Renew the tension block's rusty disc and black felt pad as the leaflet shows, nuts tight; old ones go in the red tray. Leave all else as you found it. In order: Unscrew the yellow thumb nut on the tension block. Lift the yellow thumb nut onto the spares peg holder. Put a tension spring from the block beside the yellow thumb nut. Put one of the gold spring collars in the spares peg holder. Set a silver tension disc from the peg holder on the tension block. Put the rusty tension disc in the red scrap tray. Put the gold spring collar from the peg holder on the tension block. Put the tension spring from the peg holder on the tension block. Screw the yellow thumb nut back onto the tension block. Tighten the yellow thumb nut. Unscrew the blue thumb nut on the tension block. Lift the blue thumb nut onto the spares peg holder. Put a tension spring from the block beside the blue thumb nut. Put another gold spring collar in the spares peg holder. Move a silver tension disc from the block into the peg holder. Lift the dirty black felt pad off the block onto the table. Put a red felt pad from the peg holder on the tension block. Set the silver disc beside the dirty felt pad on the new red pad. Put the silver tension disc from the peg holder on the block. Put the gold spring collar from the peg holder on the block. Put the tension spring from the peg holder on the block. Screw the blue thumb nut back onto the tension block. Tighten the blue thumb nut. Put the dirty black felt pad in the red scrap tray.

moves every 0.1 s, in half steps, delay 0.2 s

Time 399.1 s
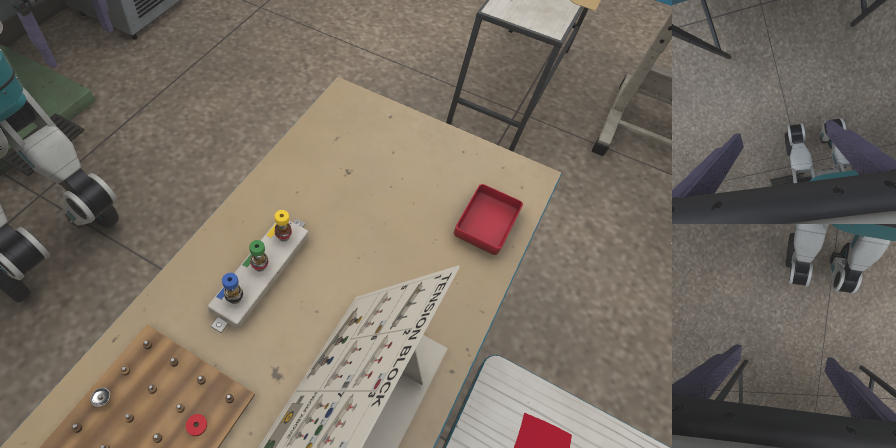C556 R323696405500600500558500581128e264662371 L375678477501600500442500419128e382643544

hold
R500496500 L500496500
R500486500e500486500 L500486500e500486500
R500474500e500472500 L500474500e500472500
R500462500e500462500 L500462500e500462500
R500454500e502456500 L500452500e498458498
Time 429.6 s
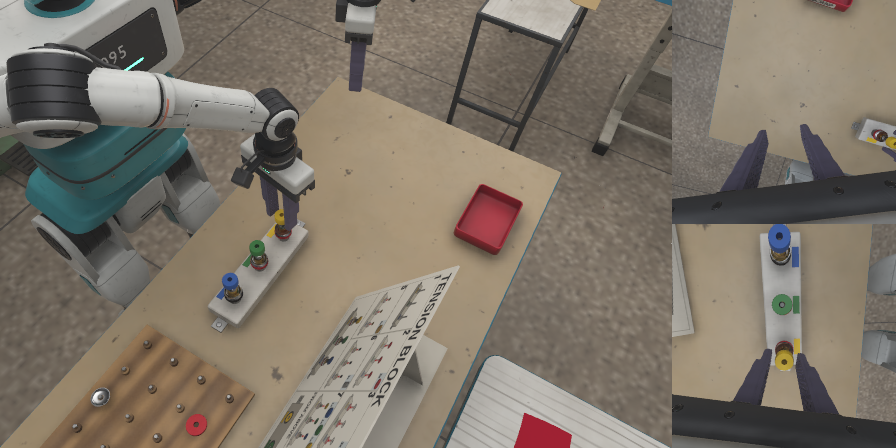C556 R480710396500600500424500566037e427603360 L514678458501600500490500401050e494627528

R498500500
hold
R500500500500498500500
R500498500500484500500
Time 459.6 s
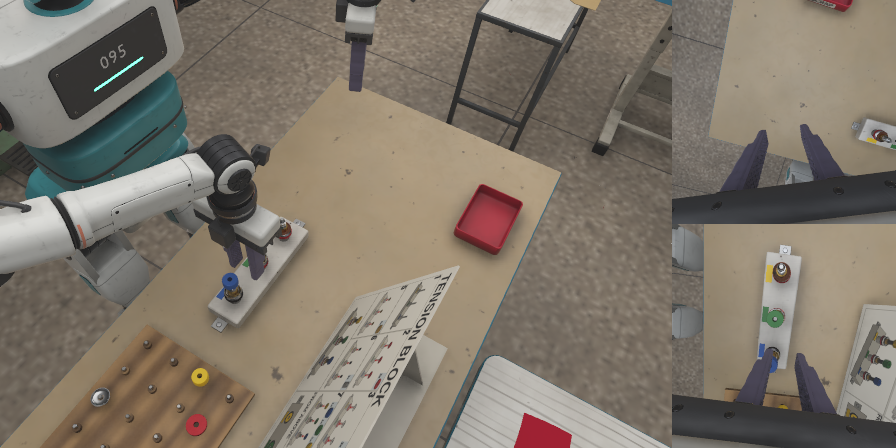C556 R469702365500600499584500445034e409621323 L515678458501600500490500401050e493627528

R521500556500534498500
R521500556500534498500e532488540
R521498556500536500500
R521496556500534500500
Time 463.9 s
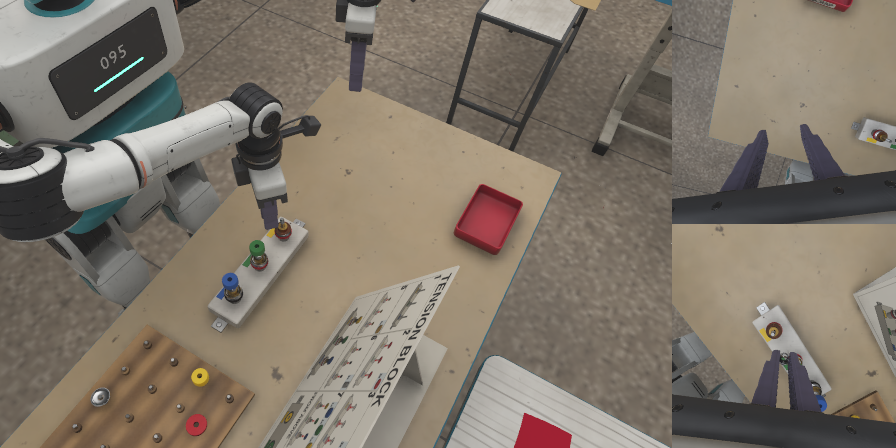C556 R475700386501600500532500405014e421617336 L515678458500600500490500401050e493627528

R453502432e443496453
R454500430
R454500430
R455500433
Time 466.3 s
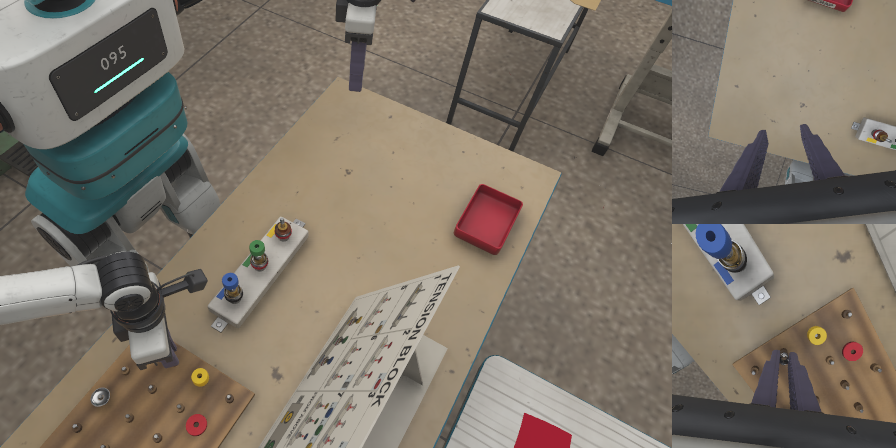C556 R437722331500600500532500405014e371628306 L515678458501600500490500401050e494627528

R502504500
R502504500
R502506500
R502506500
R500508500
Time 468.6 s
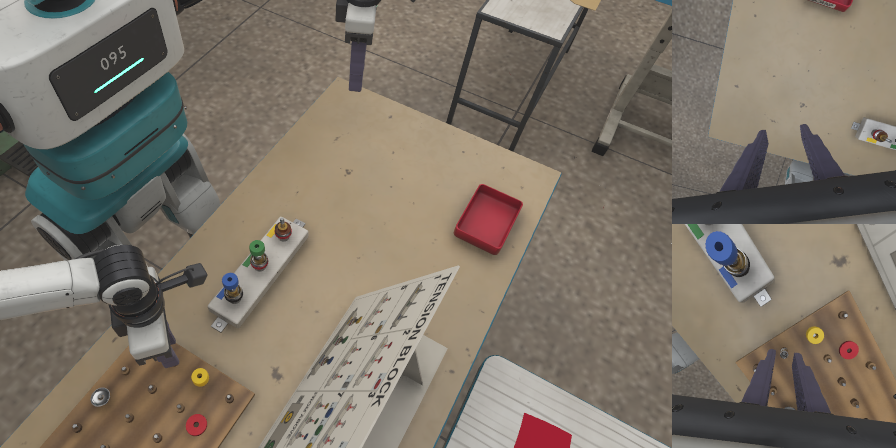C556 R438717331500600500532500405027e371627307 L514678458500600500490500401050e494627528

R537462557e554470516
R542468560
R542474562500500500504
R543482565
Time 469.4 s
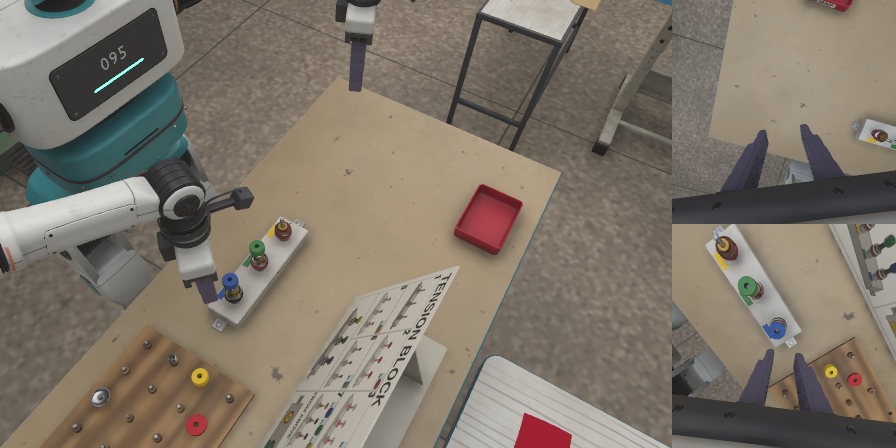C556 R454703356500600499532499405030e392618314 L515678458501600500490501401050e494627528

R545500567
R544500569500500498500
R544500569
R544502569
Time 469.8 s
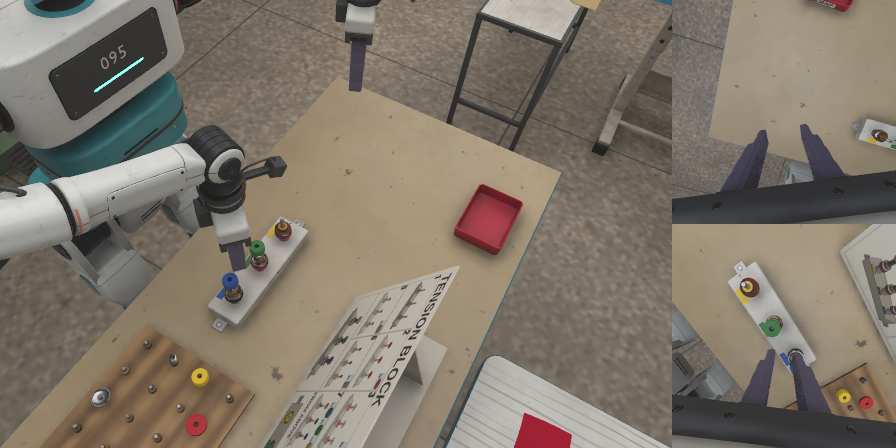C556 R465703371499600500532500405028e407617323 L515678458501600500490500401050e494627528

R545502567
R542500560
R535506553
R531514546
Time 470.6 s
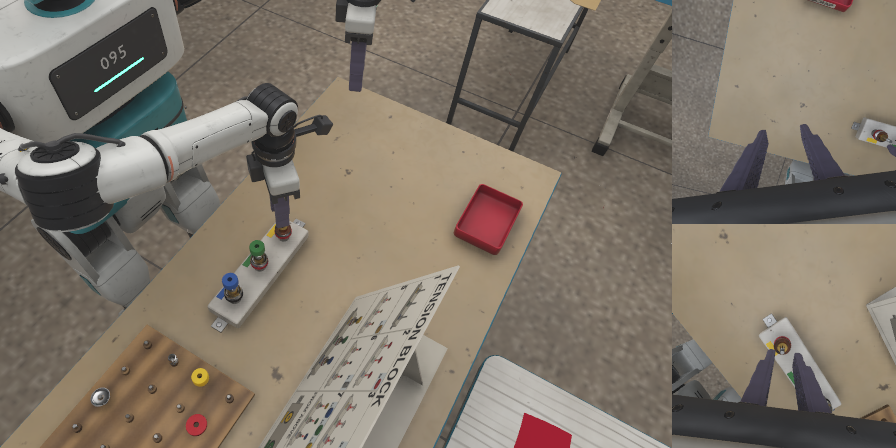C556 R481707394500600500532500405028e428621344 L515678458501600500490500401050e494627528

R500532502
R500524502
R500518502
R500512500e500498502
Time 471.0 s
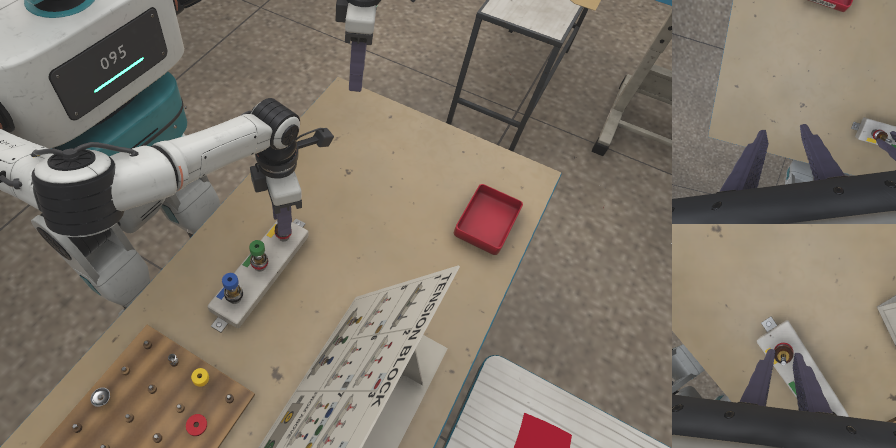C556 R481715395499600500532500405029e430626345 L515678458501600500490500401050e494627528

hold
R500500500
hold
hold
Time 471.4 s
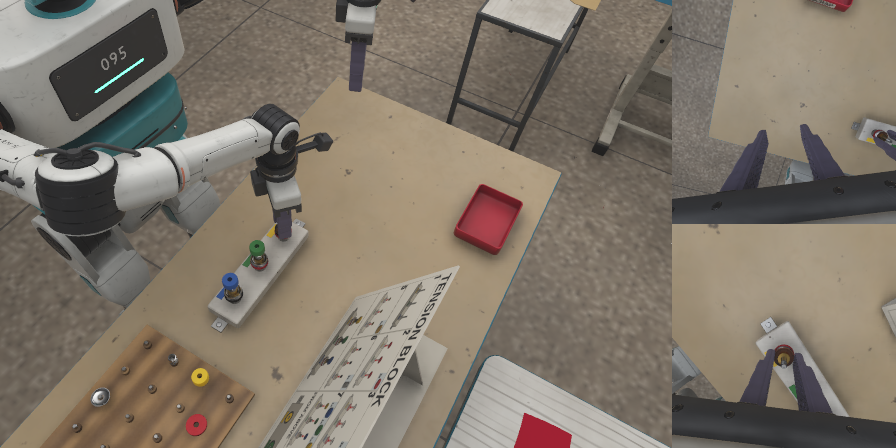C556 R481717395500600500532500405029e430626345 L515678458500600500490500401050e494628528

R500500500500500500485
hold
hold
hold
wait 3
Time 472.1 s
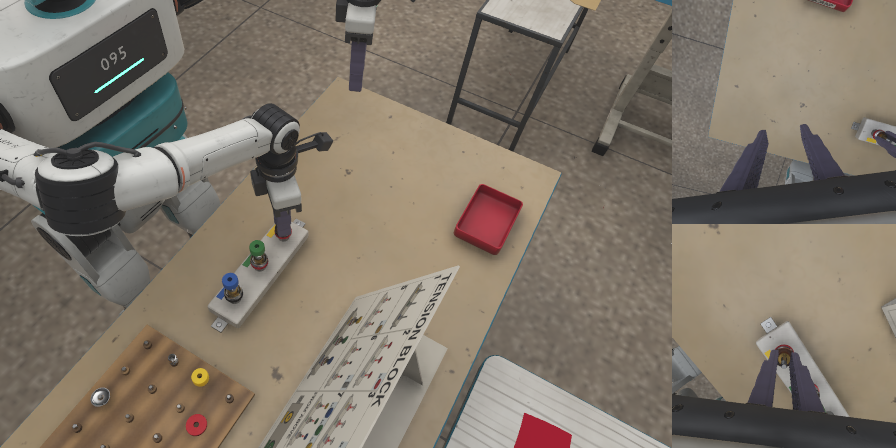C556 R481717395500600500532500405018e430626345 L515678458500600500490500401050e494628528

hold
R500496500
R500488500
R500478500
R500470500
R500458500
R498450500
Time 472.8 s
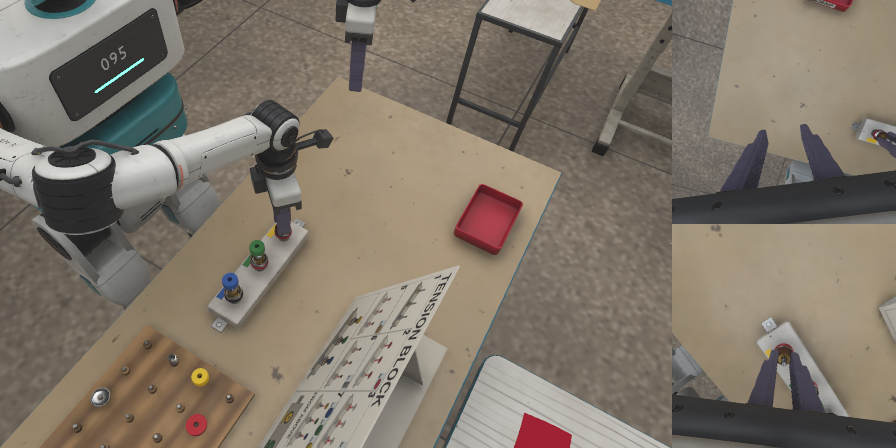C556 R481715395500600500532500405018e430625345 L515678458500600500490500401050e494628528

R485452486
R471458473
R456476458
R448492448
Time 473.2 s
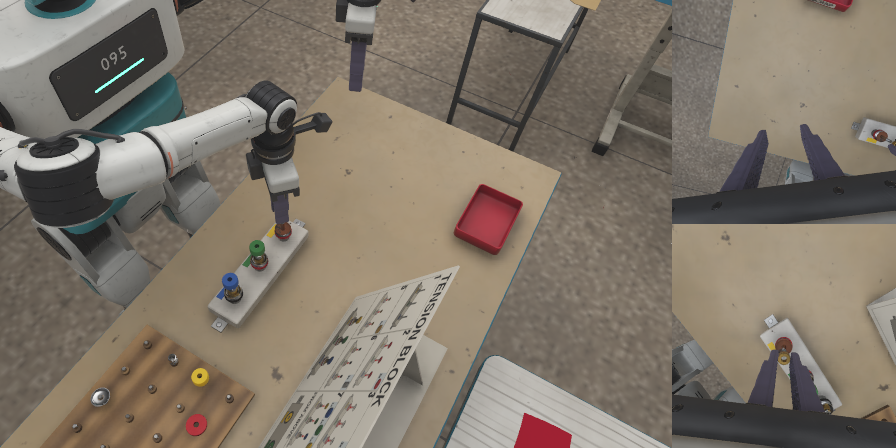C556 R480705394500600500532500405018e427620343 L515678458500600500490500401050e494628528

R445500443
R445500443
R447502445
R446502447
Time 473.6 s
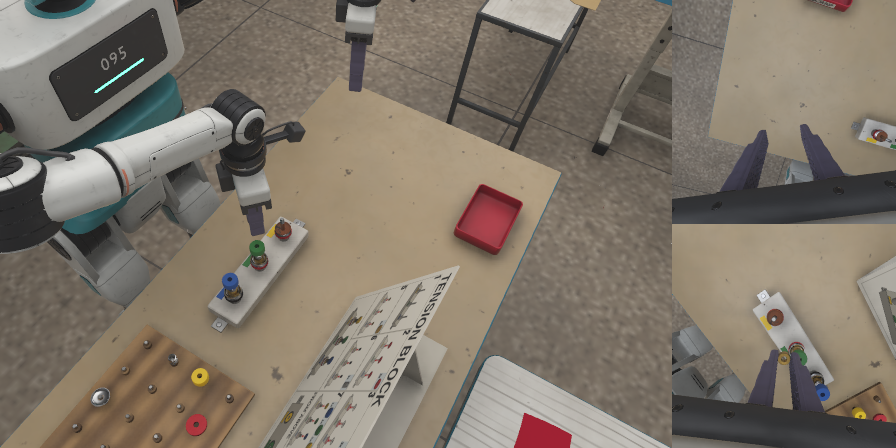C556 R469701383500600500532500405018e417616332 L515678458500600500490500401050e493628528

R446500447e442492458
R447500445e437492460
R447502443
R447504441
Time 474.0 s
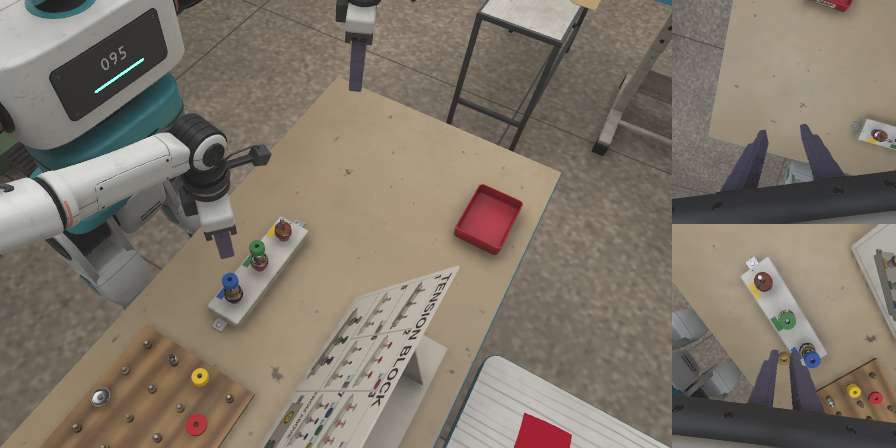C556 R457702372500600500532500405018e404615321 L515678458500600500490500401050e493627528

R447508443
R445510445
R447516445
R448520446
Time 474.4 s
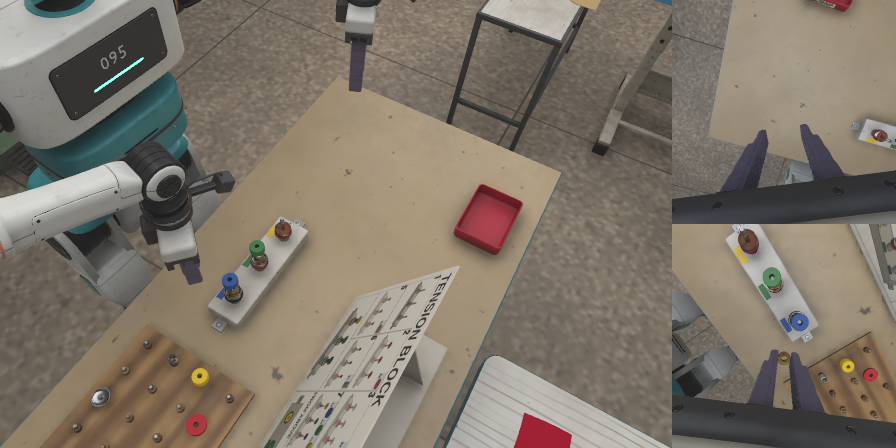C556 R445703359500600500532500405018e388617313 L515678458500600500490500401050e493627528

R450524450e430518483
R453526453e433518487
R460526456e442520491
R465530462e452522494
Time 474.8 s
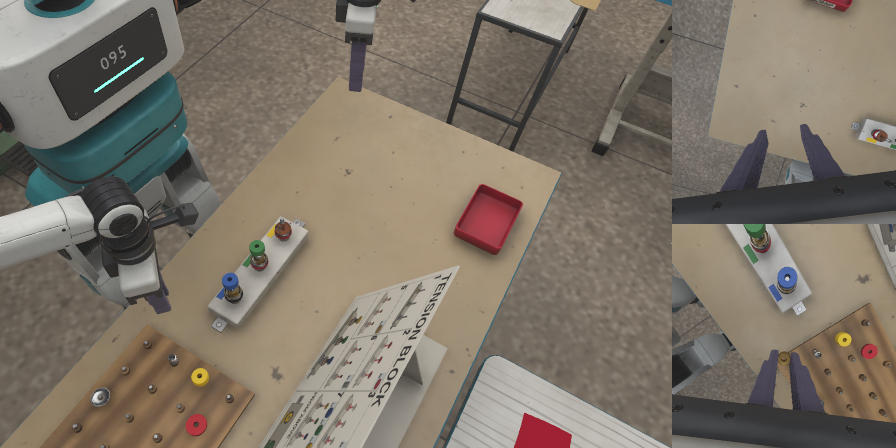C556 R433707347500600500532500405018e371621308 L515678458500600500490500401050e493627528

R475534474e470520496
R485538484e487518495
R495538493e499514496
R500534498e507510497
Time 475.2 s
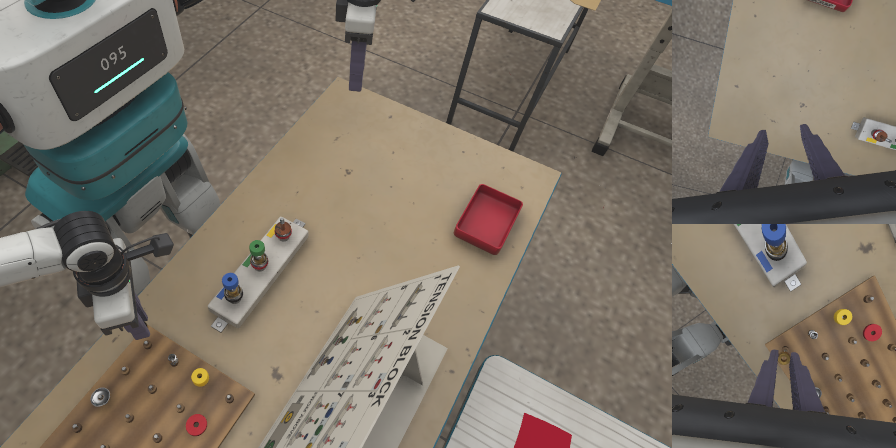C556 R425714340500600500532500405018e361626307 L514678458501600500490500401050e494627528

R502526500
R500520500
R500516500
R502510500
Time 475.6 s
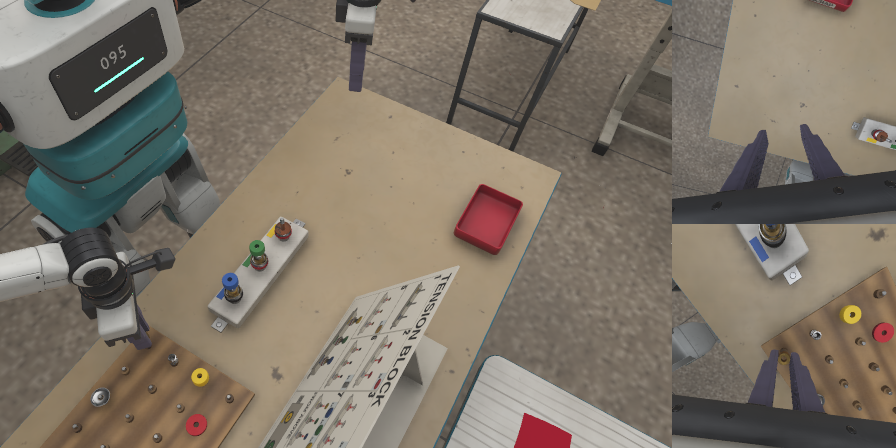C556 R424721339499600500532500405018e362629306 L515678458500600500490500401050e493627528

hold
R500500500
hold
hold
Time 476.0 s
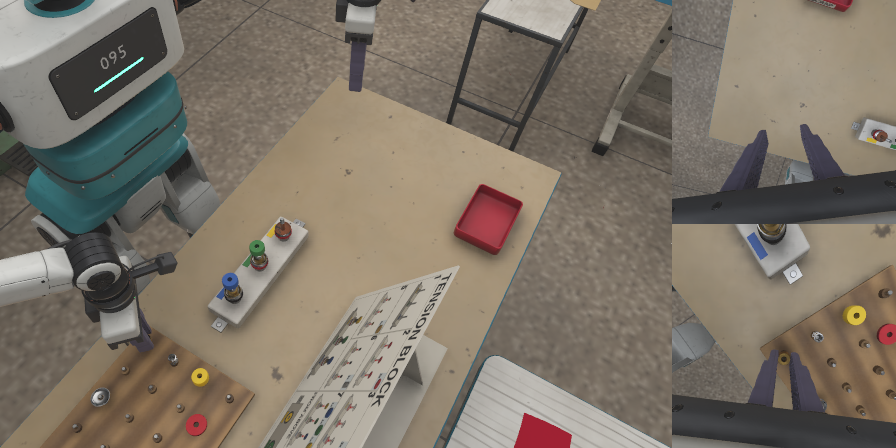C556 R425723339500600500532500405018e363630306 L515678458500600500490500401050e493627528

R498502500
hold
R498504500
R500506500
R500508500
R500508500
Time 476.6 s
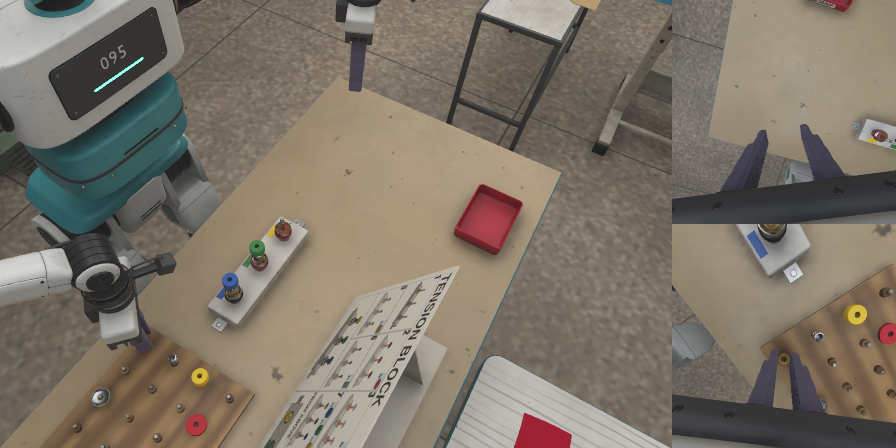C556 R424724339500600500532500405018e362630306 L515678458500600500490500401050e494627528

R500508500
R500506500
hold
hold
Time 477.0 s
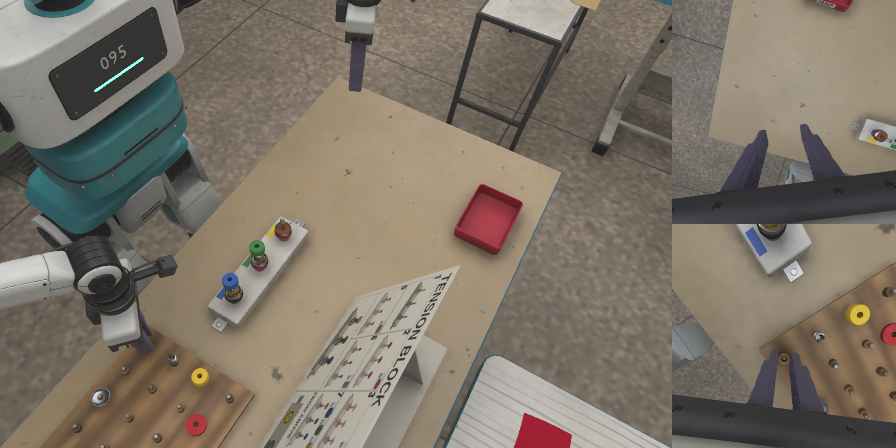C556 R424726339500600500532500405018e363631306 L515678458500600500490500401050e494627528

hold
R502500500500500500515 L495502493
R502500500500500500512 L491504486500498500500
R500494500 L487508477500494500500
R500486500 L483512466500492500503
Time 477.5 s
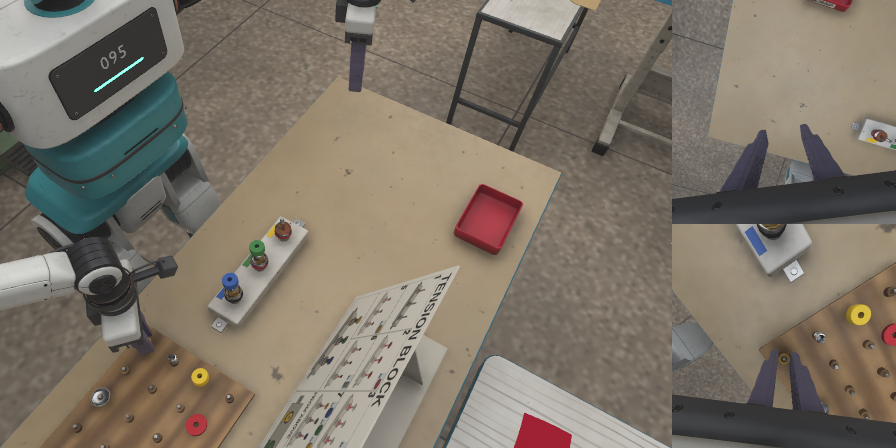C556 R424726339500600500532500405018e363631306 L514678457500600500490500401050e494627528

R498476498 L475516454500492500500
R495468493500500500503 L469520446500490500500
R483472474 L467522437500488500495
R469484454500500500507 L464522433498488500494e524478446
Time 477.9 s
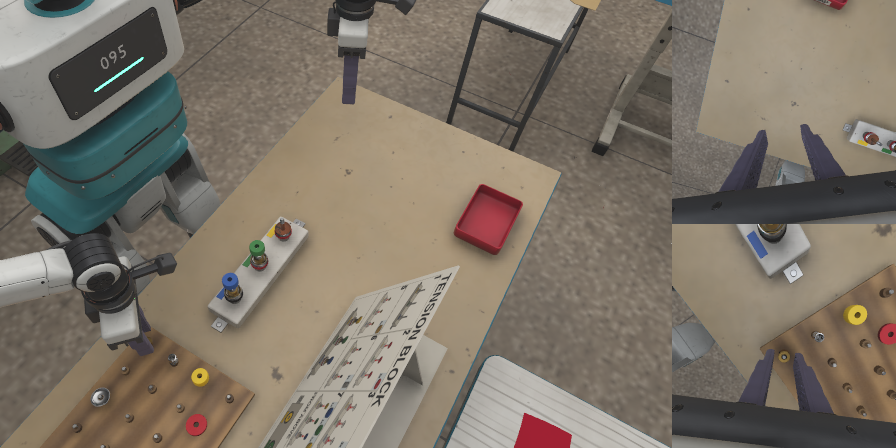C556 R424723338500600500532500405030e362630306 L510680450501600501495501400053e497625523

R463494443 L461524428498486500500e524478440
R462500438500500500503 L461526426498486502500e523482433
R466500439 L463526428500486502500
R471500445 L464524431500486500500
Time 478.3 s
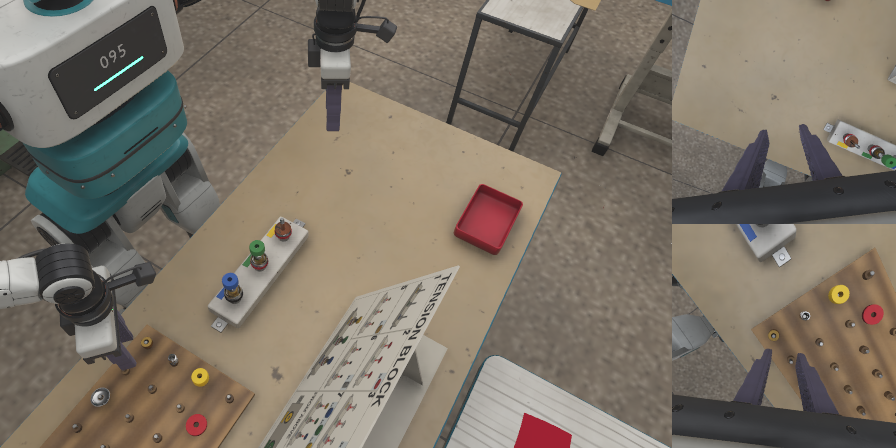C556 R419719330500600500532500405037e350631307 L502685435501600501505501400047e502621510

R475506454 L462524430498486500500
R480512463 L463524428498488500497
R486522479 L464524429498488500507
R493530492500500500505 L464524429498486502500e500494424
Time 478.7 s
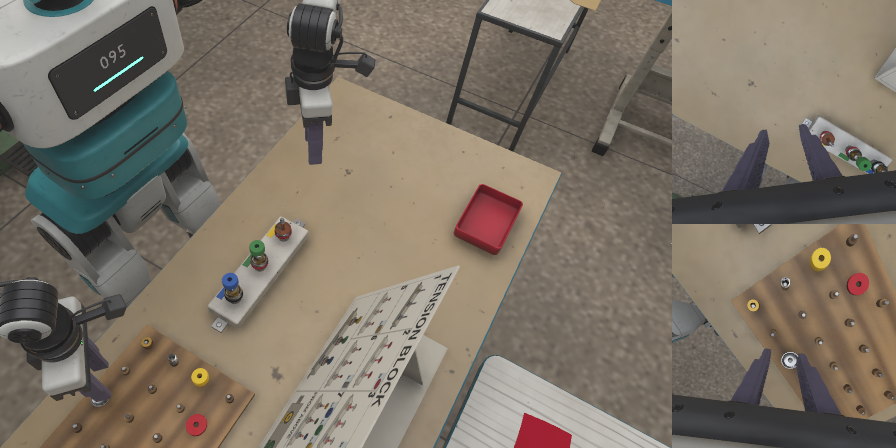C556 R412719318500600500532500405040e339635309 L493691420501600501516501401047e506618493

R500528498 L466524433498486502500
R502522498 L466524439498488500500
R502516500 L472534451498492500500
R500510500500500500496 L480544463498494500500
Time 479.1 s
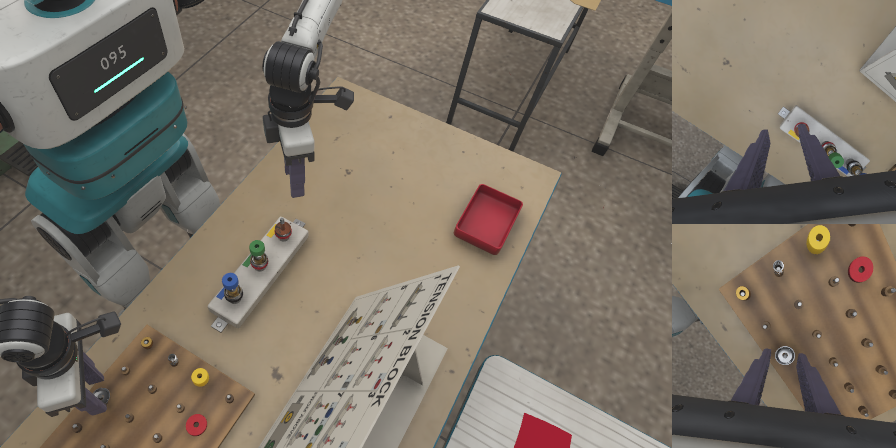C556 R410725315500600500532500405040e338637310 L485697404500600501526501403044e506618475

R502504500 L488546479
L493546492
R500500502500500500507 L498542498
L500536498
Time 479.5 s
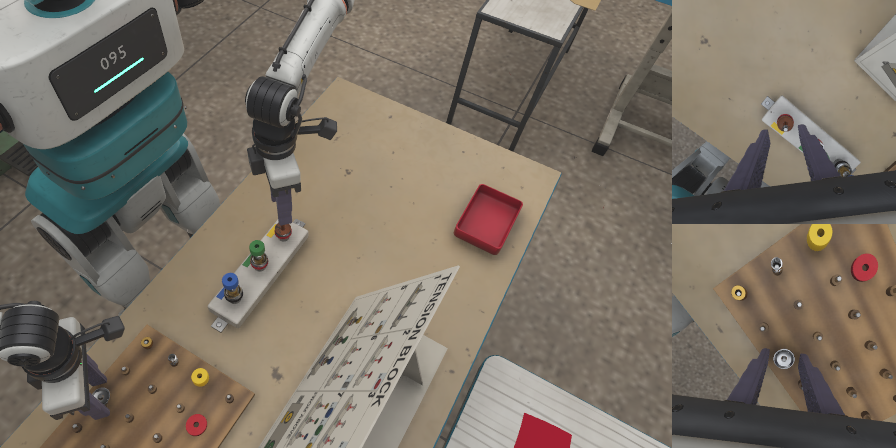C556 R410727315500600500532500405045e339637309 L480706396500600501531501405044e506621465

L500530500500498500500e501508494
L500524500
L500516500
L500512500
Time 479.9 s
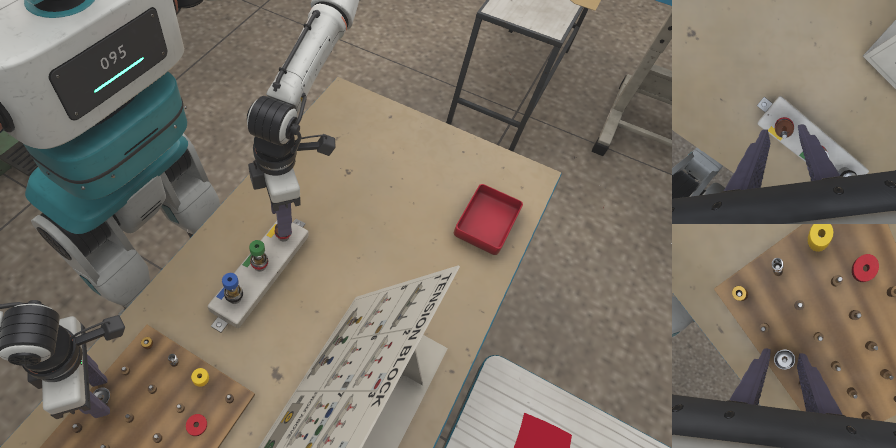C556 R410727315500600500532500405042e339637309 L480714396500600501531501405044e506625463

hold
hold
hold
R500500500500500500480 L502500500
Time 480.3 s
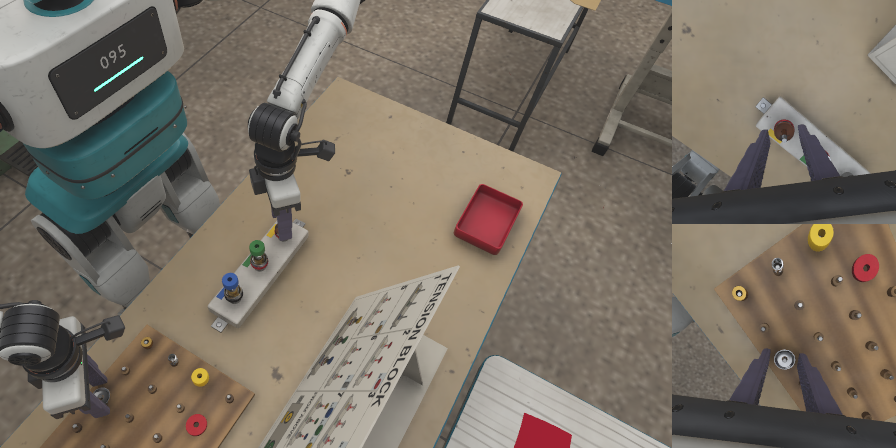C556 R410727315500600500532500405042e339636309 L480717396500600501532501405044e506626462

L504502501
L504504501
L502506500
L500508500
L500508500
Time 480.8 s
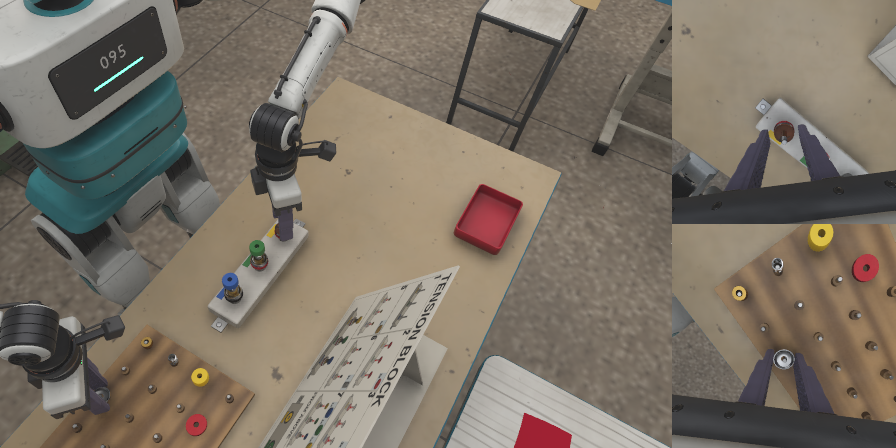C556 R410727315500600500532500405031e339636309 L481717396500600501532501405044e507626463

L500508500
L500506500
hold
hold
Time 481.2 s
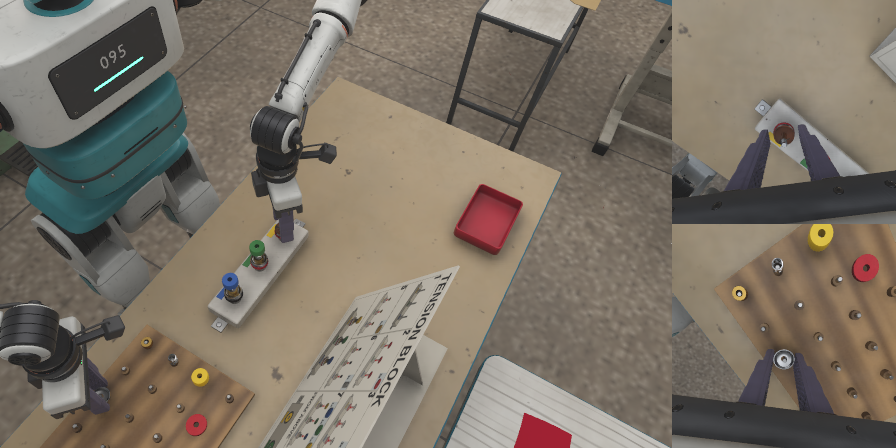C556 R410727315500600500532500405031e339636309 L481719396500600501532500405044e507627462

L500500500500500500478
hold
hold
hold
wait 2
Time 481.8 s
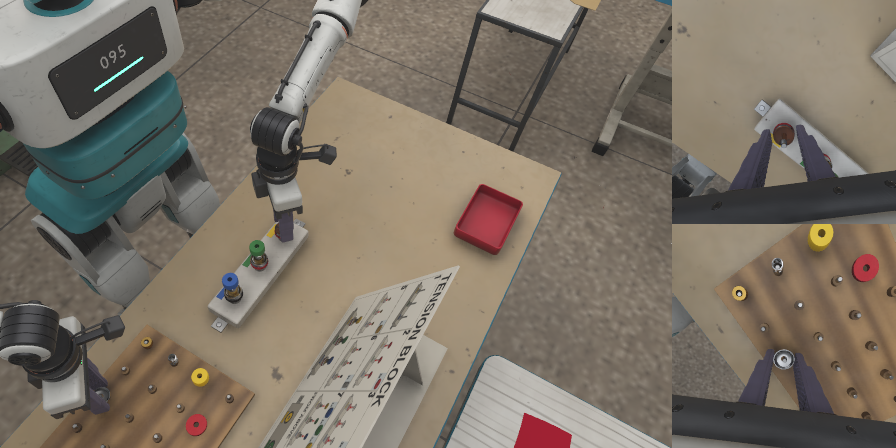C556 R410727315500600500532500405031e339636309 L481719396500600501532500405031e507628462

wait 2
R500494498 L500494500
R500486498 L498488500
R500478500 L498480500
R500470502 L500470500
R502458500 L500460500
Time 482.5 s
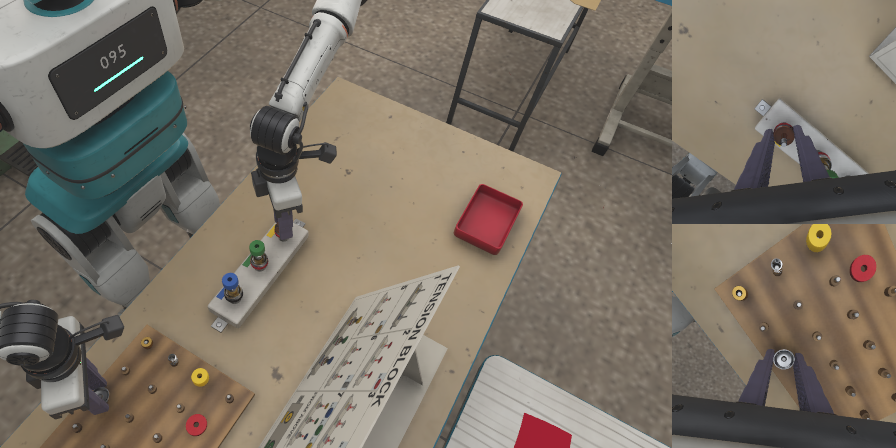C556 R410726315500600500532500405031e338636309 L481718396500600501532500405030e507627462

R504448499 L500452500
R503438503 L513448505500504500500
R507432508 L528450512500506500500
R517440524 L549470521500510498500e501484533
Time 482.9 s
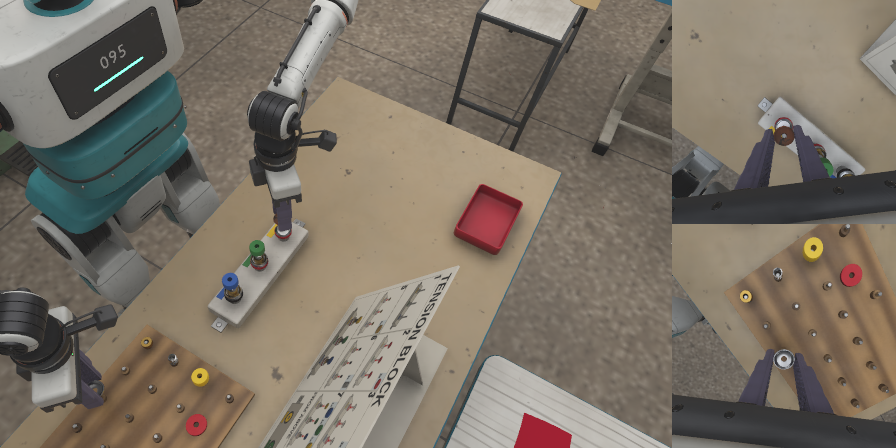C556 R411717315500600500532500405031e337635310 L480709395501600500531500405030e506623464

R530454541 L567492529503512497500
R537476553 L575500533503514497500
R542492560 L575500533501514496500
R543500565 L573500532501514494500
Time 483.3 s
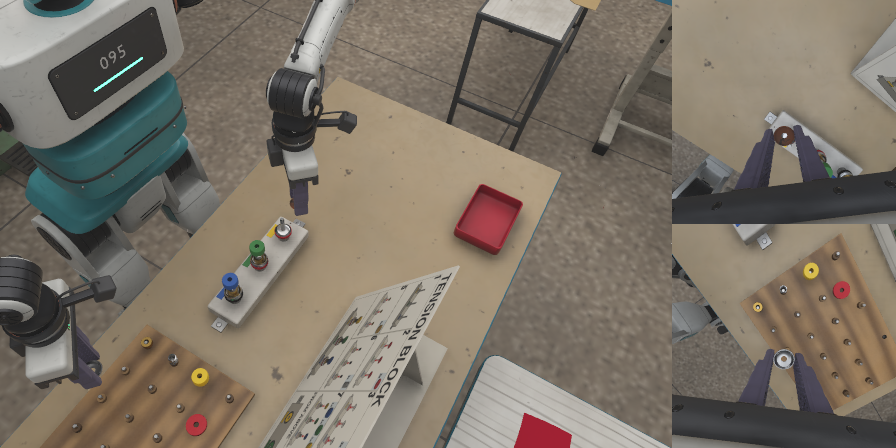C556 R414704320500600500532500405031e340632309 L491702400502600501524500403030e507620472

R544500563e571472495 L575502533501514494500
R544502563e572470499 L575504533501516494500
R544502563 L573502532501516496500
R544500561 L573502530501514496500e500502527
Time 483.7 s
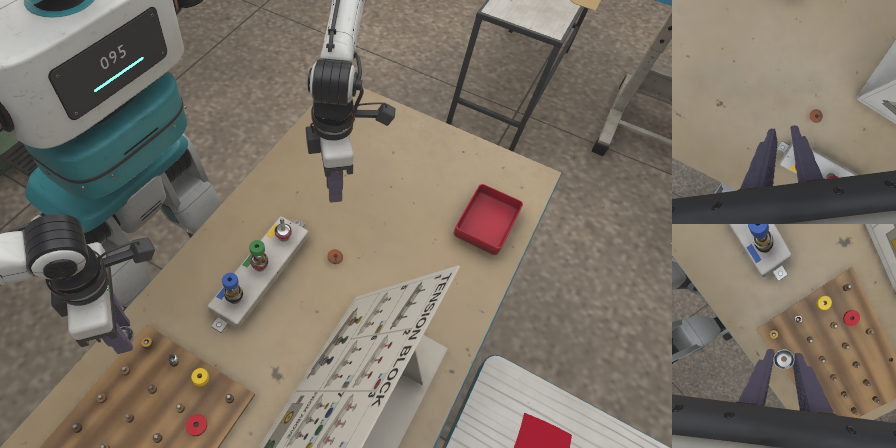C556 R424703333500600500532500405031e355626307 L507703407505600501513500401022e508623481

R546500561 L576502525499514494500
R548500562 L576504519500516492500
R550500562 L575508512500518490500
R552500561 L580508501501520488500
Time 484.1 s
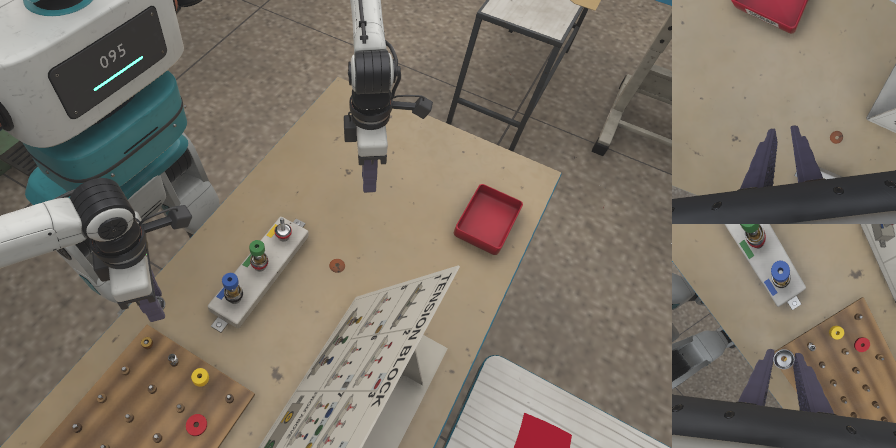C556 R434703347500600500532500405031e372621308 L524703413508600500502500400022e508624487

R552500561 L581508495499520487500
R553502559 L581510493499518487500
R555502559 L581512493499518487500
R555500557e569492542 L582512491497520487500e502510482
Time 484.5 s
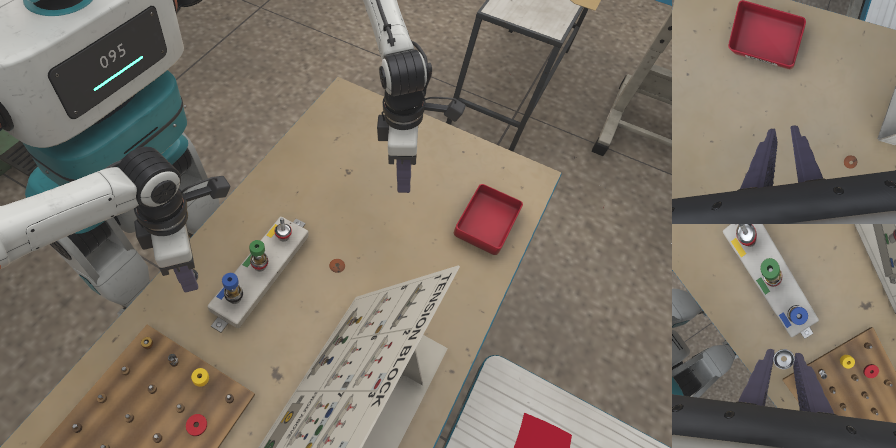C556 R445703361500600500532500405031e390619313 L541705414515599498487500401022e509627486

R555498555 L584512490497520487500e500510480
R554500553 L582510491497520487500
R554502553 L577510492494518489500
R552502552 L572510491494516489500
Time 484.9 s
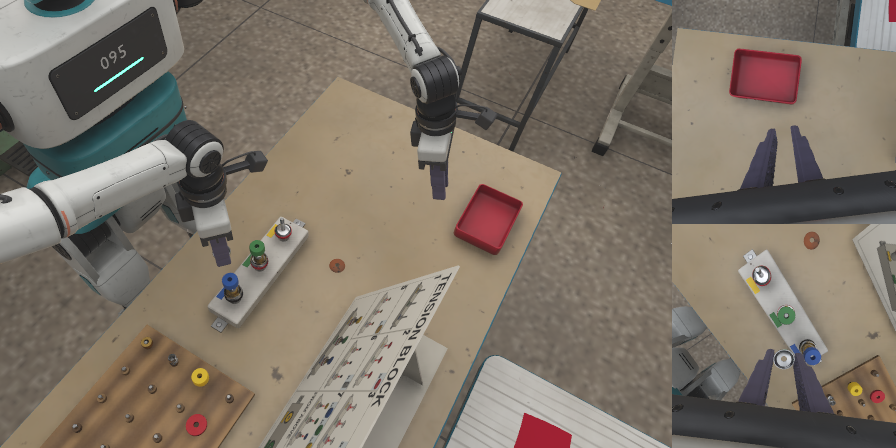C556 R458703373500600500532500405031e406618322 L560708412523597494473501404022e509630482

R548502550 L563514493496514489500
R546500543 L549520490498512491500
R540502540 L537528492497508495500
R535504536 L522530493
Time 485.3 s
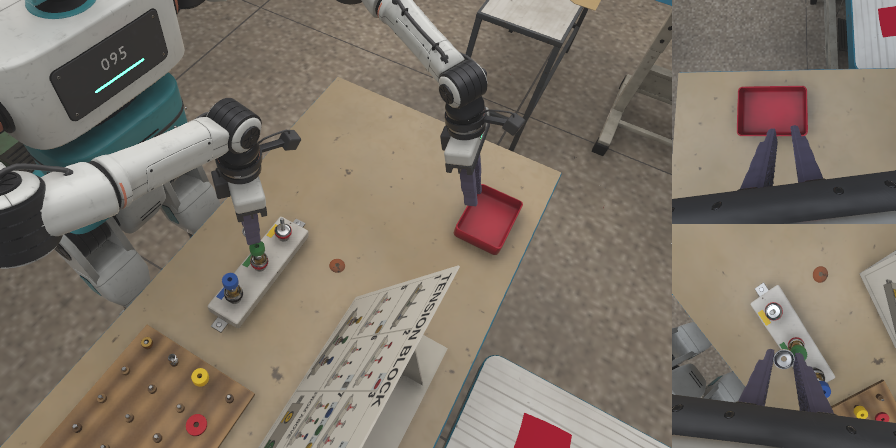C556 R469704385499600500532500405031e419620332 L575710411529595488460500408022e510635477

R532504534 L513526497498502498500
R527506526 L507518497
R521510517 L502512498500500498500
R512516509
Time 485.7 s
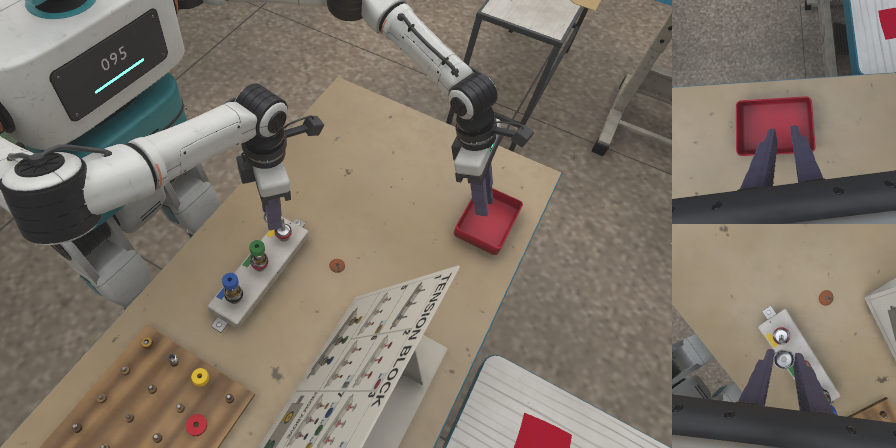C556 R478704393500600500532500405031e426622341 L581716409531594485457500410022e510640473

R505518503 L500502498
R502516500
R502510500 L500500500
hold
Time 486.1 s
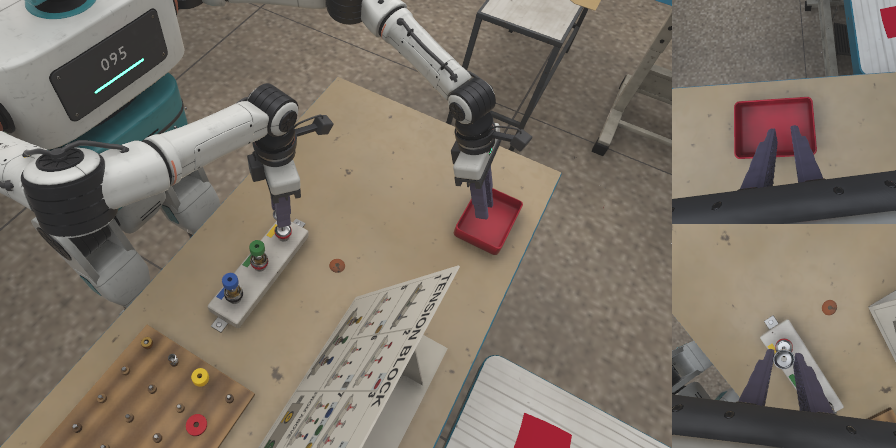C556 R481708395500600500532500405031e428624344 L581718409531594485456500410022e510641472

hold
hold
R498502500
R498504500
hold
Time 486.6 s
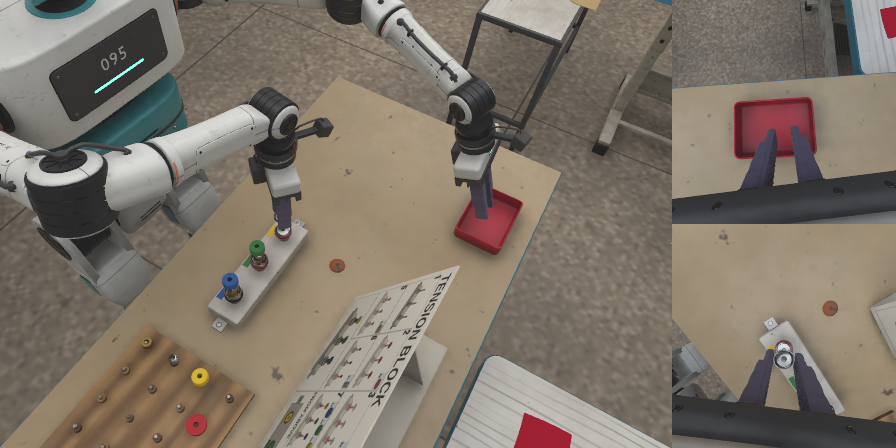C556 R481709395500600500532500405031e429625344 L581718409531594485457500410022e510641472

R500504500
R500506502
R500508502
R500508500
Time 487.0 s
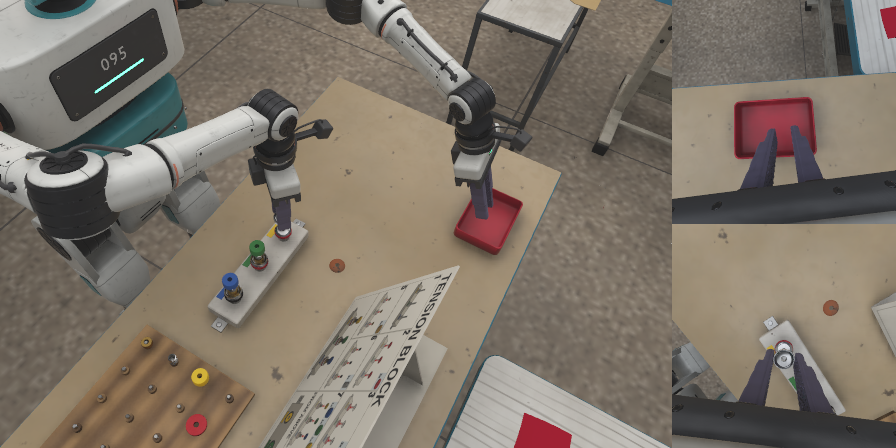C556 R481710395500600500532500405031e429625344 L581718409531594485457500410022e510641472

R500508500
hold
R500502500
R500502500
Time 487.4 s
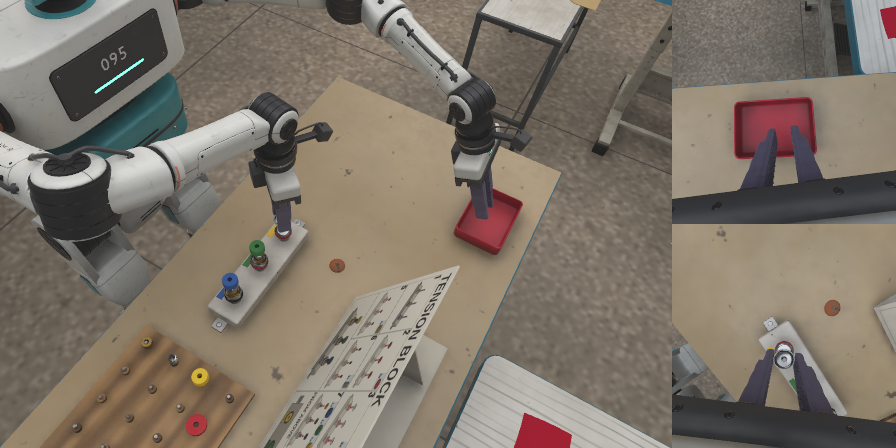C556 R481712395500600500532500405031e429626344 L581718409531594485457500410022e510641472

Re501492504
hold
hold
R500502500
